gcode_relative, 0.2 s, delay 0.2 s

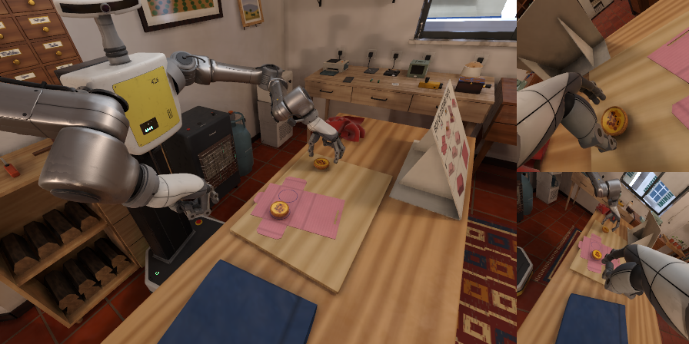R 537 -333 217, 0 0 -100, 34 94 0, 0, tips 27 86 102, 31 118 131, 5 44 71, -11 41 63. L 689 209 58, 0 0 -100, -100 0 0, 77, tips 11 -4 134, 26 -98 136, 7 -98 135, -11 -43 71. Base. Camera 824 -561 581, -38 70 -61, 90 42 -8

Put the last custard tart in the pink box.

T2 G91 G1 X-0.2 Y-0.6 Z-3.4 A0.0 B0.0 C0.0 S77.1
